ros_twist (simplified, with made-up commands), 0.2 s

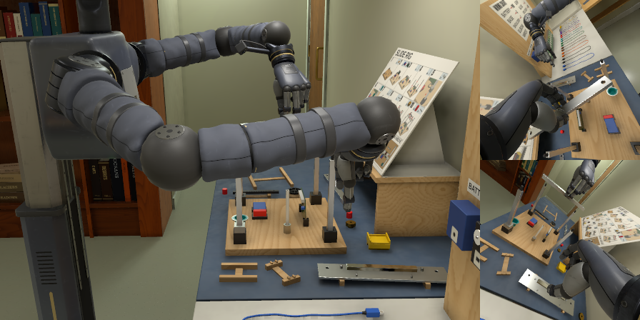R 569 -281 1024, 1 17 -99, 4 98 17, 41, tips 15 8 125, 15 86 126, 6 43 74, -10 40 66, -22 39 59. L 491 19 1105, 0 0 -100, -29 96 0, 15, tips 16 -31 124, 24 -61 125, 6 -60 125, -10 -43 56, -22 -42 51. Base. Camera 362 -1112 1362, 1 95 -30, 100 -2 -2

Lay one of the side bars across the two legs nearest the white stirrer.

right_twist: {linear: {x: 0.000, y: 0.000, z: 0.000}, angular: {x: 0.00, y: 0.00, z: 0.00}}
right_gripper: {position: 0.041}
right_thumb: {thumb_x: 0.000, thumb_y: 0.000, thumb_z: 0.000}
right_index: {index_x: 0.000, index_y: 0.000, index_z: 0.000}
right_middle: {middle_x: 0.000, middle_y: 0.000, middle_z: 0.000}
right_ring: {ring_x: 0.000, ring_y: 0.000, ring_z: 0.000}
right_little: {little_x: 0.000, little_y: 0.000, little_z: 0.000}
left_twist: {linear: {x: -0.020, y: -0.136, z: 0.001}, angular: {x: 0.02, y: 0.01, z: -0.43}}
left_gripper: {position: 0.000}
left_thumb: {thumb_x: 0.000, thumb_y: 0.000, thumb_z: 0.000}
left_index: {index_x: 0.000, index_y: 0.000, index_z: 0.000}
left_middle: {middle_x: 0.000, middle_y: 0.000, middle_z: 0.000}
left_ring: {ring_x: 0.000, ring_y: 0.000, ring_z: 0.000}
left_little: {little_x: 0.000, little_y: 0.000, little_z: 0.000}
cmd_vel: {linear: {x: 0.000, y: 0.000}, angular: {z: 0.00}}
